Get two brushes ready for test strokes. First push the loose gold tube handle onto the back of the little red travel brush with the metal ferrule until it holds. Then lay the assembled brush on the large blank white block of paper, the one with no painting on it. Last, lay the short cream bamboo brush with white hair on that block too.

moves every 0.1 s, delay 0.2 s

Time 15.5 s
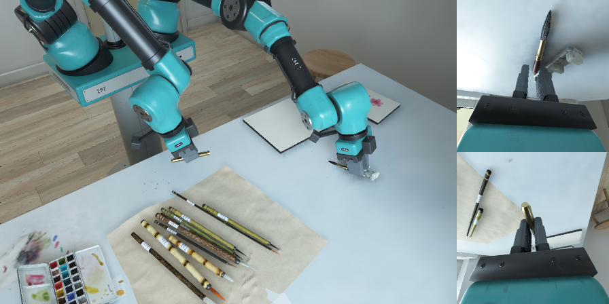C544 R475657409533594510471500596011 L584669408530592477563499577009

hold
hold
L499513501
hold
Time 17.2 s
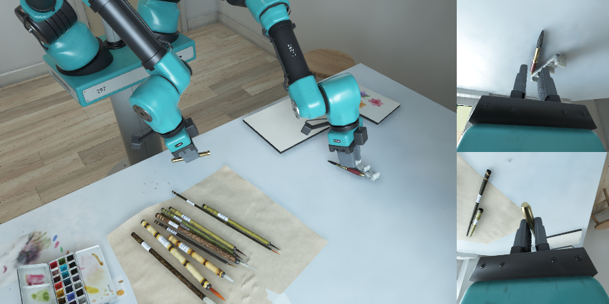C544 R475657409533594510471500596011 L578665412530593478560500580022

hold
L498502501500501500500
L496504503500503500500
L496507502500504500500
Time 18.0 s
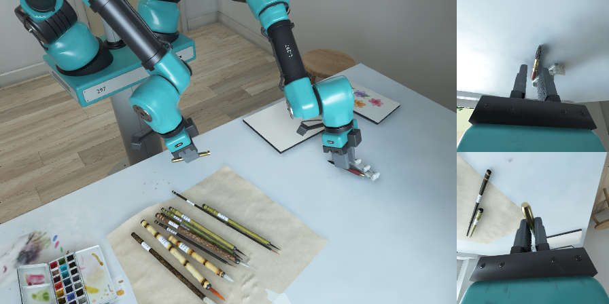C544 R475657409533594510471500596011 L575669413529593476564500577022

L502506499
hold
hold
hold
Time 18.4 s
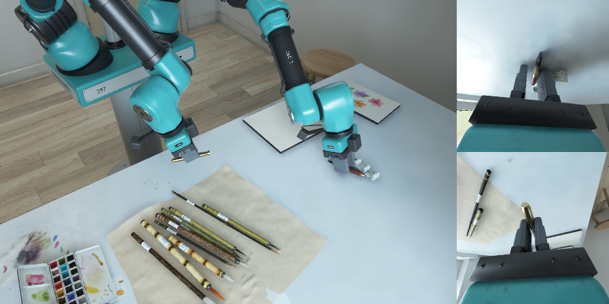C544 R475657409533594510471500596011 L576672412529593476564500577022

L500501500500501500478
hold
L500501500500500500500
hold
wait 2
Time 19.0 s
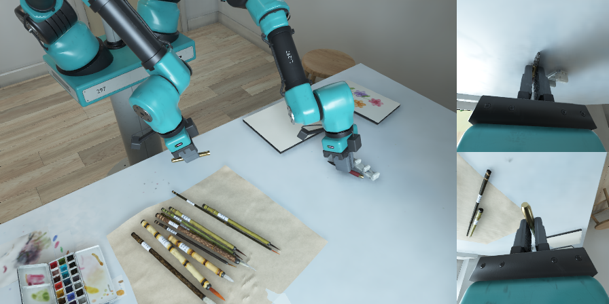C544 R475657409533594510471500596011 L576672412528593476565500576006

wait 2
L498501497
L496500495
L495500493
L496501494500500500515
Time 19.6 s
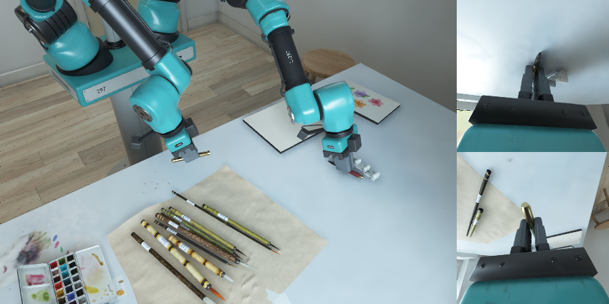C544 R475657409533594510471500596011 L576672412528593476565500576006

L497501496
L498501498
hold
L500501499
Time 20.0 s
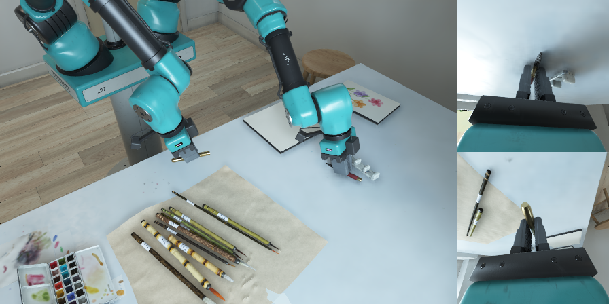C544 R475657409533594510471500596011 L574672410528593476565500576015

R500500500 L505501496
L509500492
R500500500 L501500500
hold
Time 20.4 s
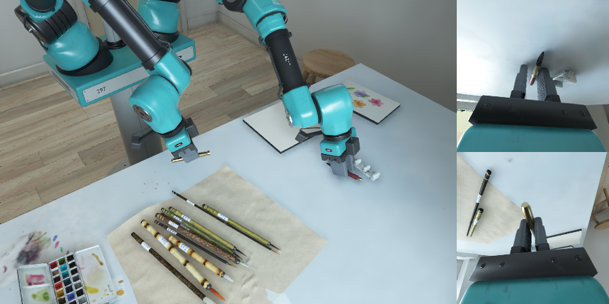C544 R475657409533594510471500596011 L574672409528593476565500576021

L500500500
hold
hold
L500494500500500500504
L500490500
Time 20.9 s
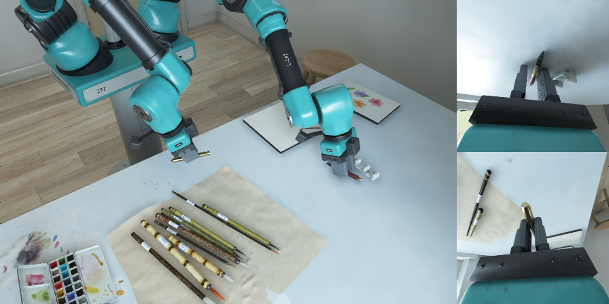C544 R475657409533594510471500596011 L574672409528593476565500576021

L504491498
L509497495
L512499492
L512500491500499500500
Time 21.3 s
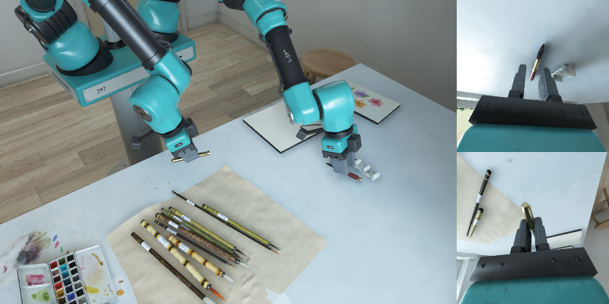C544 R475657409533594510471500596011 L575669409528593476565500576025

L510504493
L506507496
L503508497
L501506498
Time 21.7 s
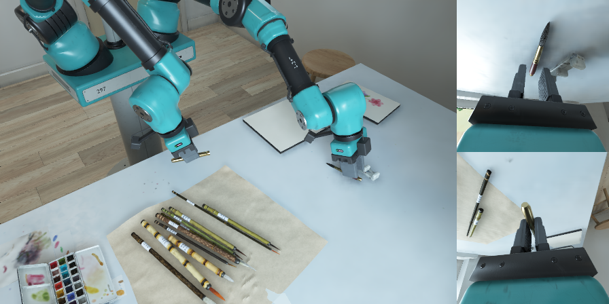C544 R475657409533594510471500596011 L580669406528593476564500577025

L501504499
hold
hold
L500500500
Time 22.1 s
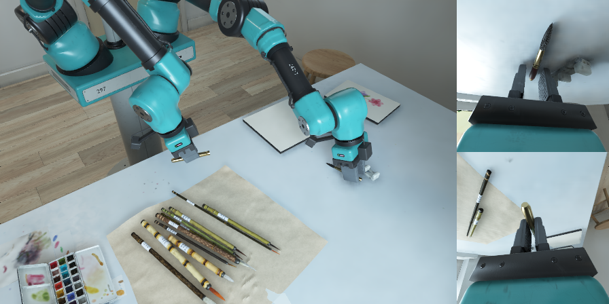C544 R475657409533594510471500596011 L581672405528593476564500577025

L500500500500500500474
hold
hold
hold
hold
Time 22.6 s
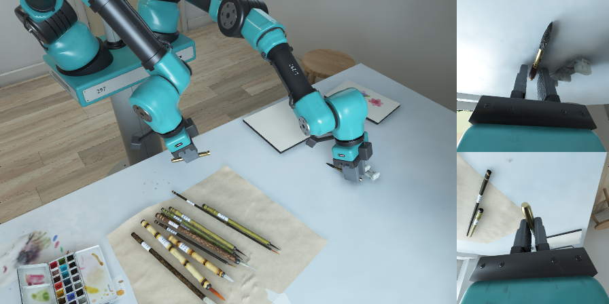C544 R475657409533594510471500596011 L581672405528593476564500577016

hold
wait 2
L498492501500502500500
L496483501500505500500
L494476503500509500500
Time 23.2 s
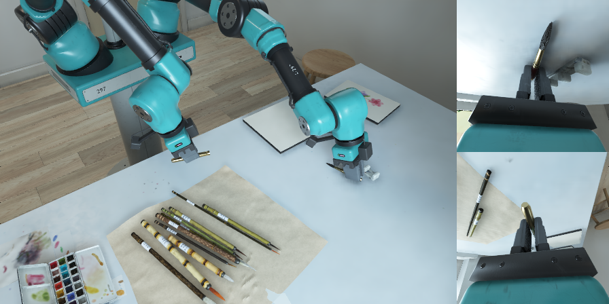C544 R475657409533594510471500596011 L581672405528593476564500577010

L490477505501512500500
L485480506501515499500
L480489506501517499500
L478495507501518500500
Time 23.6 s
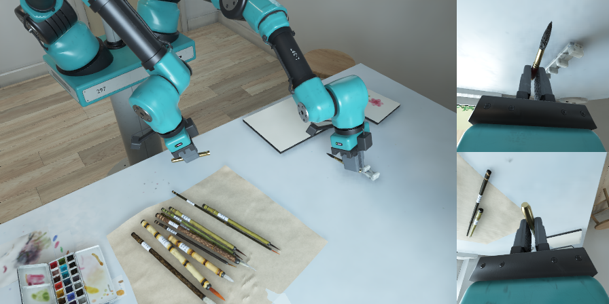C544 R475657409533594510471500596011 L578663406526593473573499568010

L476498506501519500500
L476498506501519499500
L477498506501518499500
L477499506501518499500
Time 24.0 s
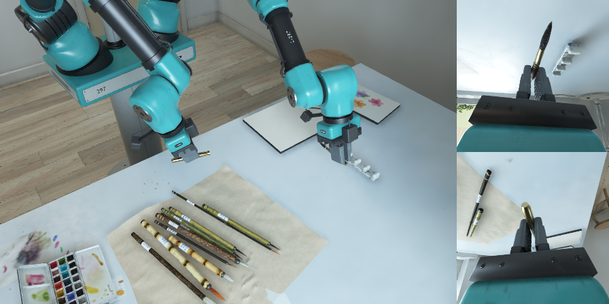C544 R475657409533594510471499596011 L569660409519593469589498546010

L476500507501518499500
L476499507501518498500
L476499507501519498500
L476499507501519499500
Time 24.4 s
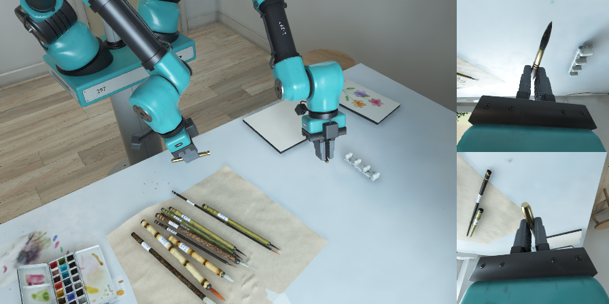C544 R475657409533594510471499596011 L558659411512593465598495520010

L476499507501518499500
L478499506500518499500
L478499506500518499500
L478499506500518499500
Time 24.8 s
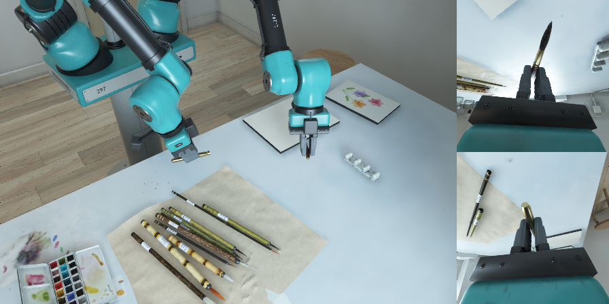C544 R475657409533594510471500596011 L547659415504593464599492489010

L476498506500518498500
L476499506500518498500
L477499506500518499500
L478499507500518499500
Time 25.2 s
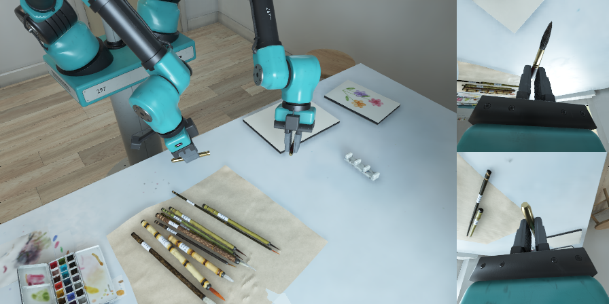C544 R475657409533594510471500596011 L537658417496593464592489462010

L477498507500519498500
R501500501502499501500 L477498507500519498500
R503500503505499502500 L477498507499518499500
R505500504508498502500 L477499507499518499500
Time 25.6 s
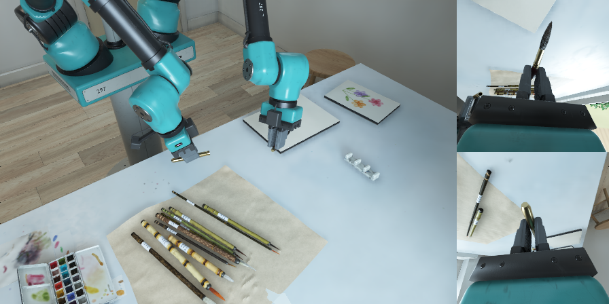C544 R475657409533594510471500596011 L528658420490593465580487441010

R507500505510497503500 L477499506499518499500
R508501506512497504500 L478500505500517499500
R508500507512497504500 L481499505500515499500
R508500506511497504500 L481499505499513500500
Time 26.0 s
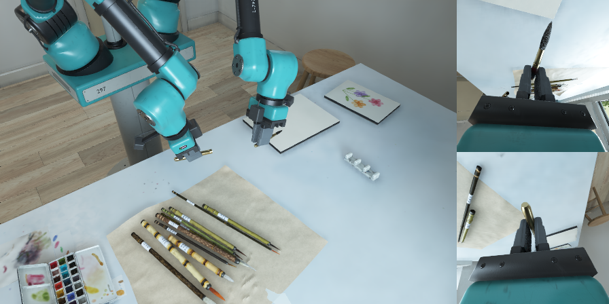C544 R477657411528593524468486594011 L516657423481593468558484420010

R509500505510497503500 L481499503499511500500
R511501505508497503500 L481500500500509500500
R513501505505498502500 L481500498500507500500
R512500505503499501500 L485500497
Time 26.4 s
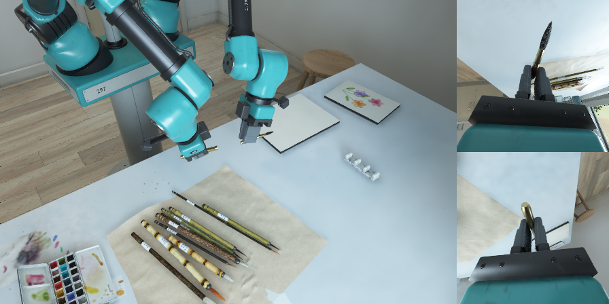C544 R481657414521589539465469589011 L508657424477593471542483411010

R509499504 L490500497500501500500
L495500498
L498500499
hold
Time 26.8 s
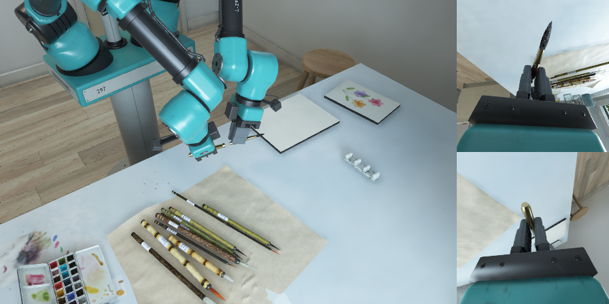C544 R485657416519588543464466587011 L502657423475593473537483409010

R500500500
R501500500
R502500500
R504499501
R504499501
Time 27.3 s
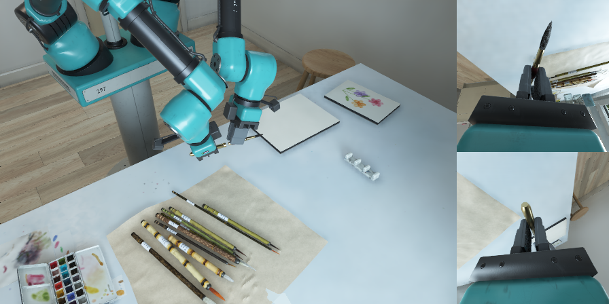C544 R486657416519588543464466587011 L502657423475593473537483409010

R504500502
R504500502
R505499501
R505499501
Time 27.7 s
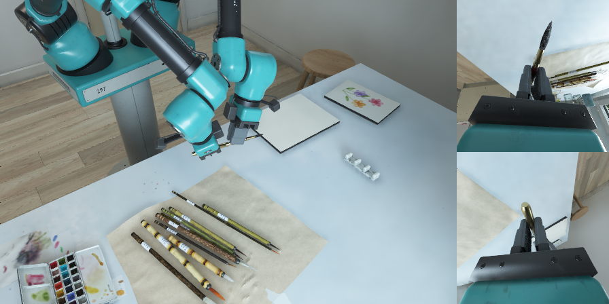C544 R487657416519588543464466587011 L502657423475593473537483409010

R505500502
R505500502
R505499502
R504499501
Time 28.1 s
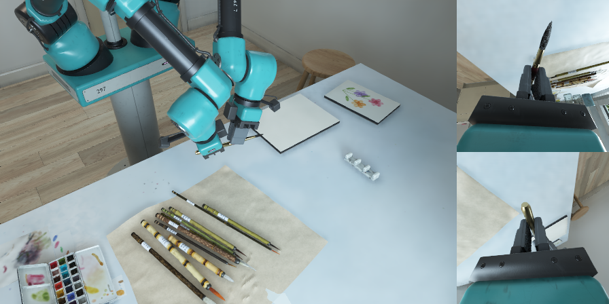C544 R489657417519588543464466587011 L502657423475593473537483409010

R503500501
R503500501
hold
R500500500500500500500 L500500500500500500500
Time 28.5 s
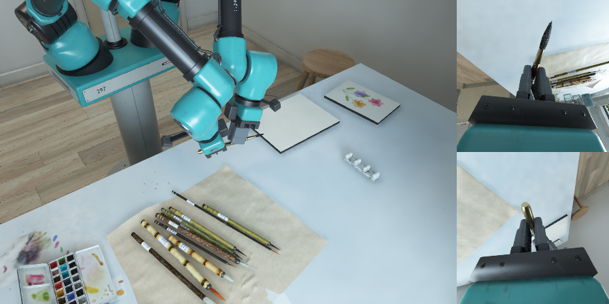C544 R490657417519588543464466587011 L503657423476593473537483409010

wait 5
R500500500500501499500
hold
hold
hold
